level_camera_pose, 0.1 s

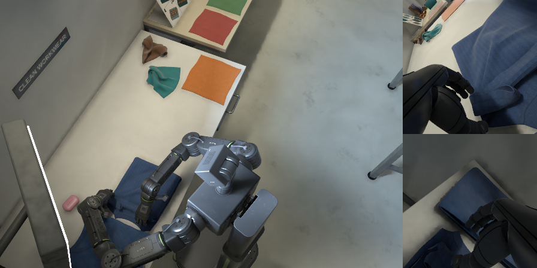R -209 1760 510, 0 100 0, -39 0 -92, 45, tips 13 11 104, 18 68 105, 4 68 105, -11 69 102, -24 70 92. L -402 1758 591, 0 100 -1, -39 -1 -92, 45, tips 13 -11 104, 18 -68 105, 4 -68 105, -11 -68 102, -23 -70 92. Base. Camera 2641, 3 87 49, 100 -3 0
R448940378500600500461500408045t500500500i500500500m500500500r500500500l500500500 L399940398500600499461499408045t500500500i500500500m500500500r500500500l500500500 B500500500

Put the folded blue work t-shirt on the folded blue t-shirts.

R448940378500600499461500408045i499500500l500499500 Lr500501501 B498502495
